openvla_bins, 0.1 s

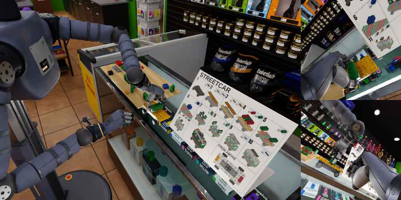R -77 90 915, 77 18 61, 45 -83 -32, 0, tips 21 44 80, 18 47 124, 6 43 74, -10 40 66, -22 39 60. L 28 30 1016, -1 82 57, -84 30 -44, 39, tips 15 -10 125, 15 -83 125, 6 -45 63, -10 -43 56, -22 -42 51. Base. Camera 674, 0 -82 -58

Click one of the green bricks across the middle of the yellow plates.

128 128 128 128 128 128 0 128 128 128 128 128 128 128 128 128 128 128 128 128 128 128 128 129 128 128 128 128 62 128 128 128 128 128 128 128 128 128 128 128 128 128 128 128 128 128 128
